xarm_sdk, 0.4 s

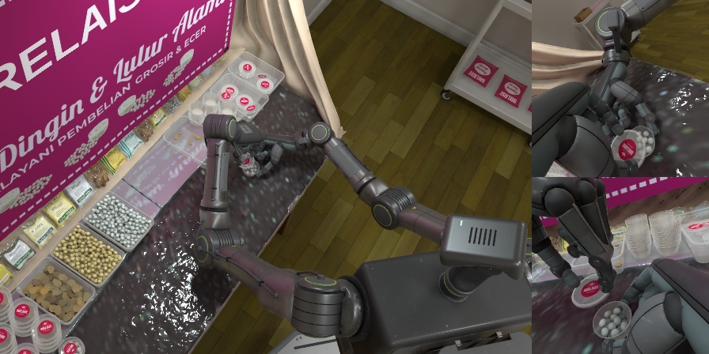R 698 218 769, -45 63 -64, 82 57 -1, 27, tips 18 25 148, 18 87 149, 8 52 82, -12 49 73, -25 48 66. L 692 249 839, -1 0 -100, -45 89 1, 23, tips 18 -27 148, 18 -84 149, 8 -52 79, -12 -50 71, -25 -48 64. Camera -241 645 2327, 48 -25 -84, -22 -96 16
right.set_servo_cartesian([697.7, 217.9, 769.3, -179.2, -50.2, 124.4])
right.set_gripper_position(198)
right.move_thumb(17.9, 25.0, 147.8)
right.move_index(17.7, 86.8, 148.9)
right.move_middle(7.6, 51.9, 81.8)
right.move_ring(-11.6, 48.8, 72.7)
right.move_little(-25.1, 47.6, 65.8)
left.set_servo_cartesian([692.3, 248.8, 839.0, 179.6, -0.4, -153.3])
left.set_gripper_position(174)
left.move_thumb(18.2, -26.9, 148.0)
left.move_index(17.8, -83.7, 149.3)
left.move_middle(7.7, -52.5, 79.4)
left.move_ring(-11.9, -49.7, 70.6)
left.move_little(-25.5, -48.2, 63.7)

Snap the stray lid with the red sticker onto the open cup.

right.set_servo_cartesian([697.5, 218.2, 769.3, -179.2, -50.2, 124.4])
right.set_gripper_position(88)
right.move_thumb(18.1, 27.6, 147.3)
right.move_index(18.1, 84.0, 148.4)
right.move_middle(7.6, 51.9, 81.4)
right.move_ring(-11.8, 49.0, 72.3)
right.move_little(-24.9, 47.6, 65.5)
left.set_servo_cartesian([700.3, 242.2, 834.8, 179.8, 0.1, -152.9])
left.set_gripper_position(65)
left.move_thumb(18.1, -31.9, 147.1)
left.move_index(18.8, -78.6, 148.5)
left.move_middle(7.7, -53.0, 78.0)
left.move_ring(-12.0, -50.3, 68.5)
left.move_little(-25.5, -49.1, 61.7)
